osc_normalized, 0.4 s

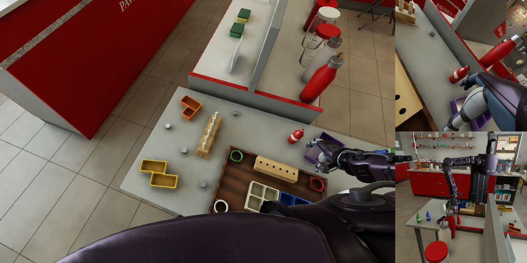R 285 -460 81, -2 -1 -100, 98 -19 -1, 80, tips 12 -7 104, 20 85 105, 5 85 106, -8 34 56, -18 33 50. Base. Camera 114 -14 699, 48 -7 -88, -15 -99 0

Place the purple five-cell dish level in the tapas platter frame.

[0.302, -0.620, -0.032, 0.013, -0.021, -0.789, -0.98, 0.000, 0.000, 0.000, 0.000, 0.000, 0.000, 0.000, 0.000, 0.000, 0.000, 0.000, 0.000, 0.000, 0.000, 0.000, 0.000, 0.000, 0.000]
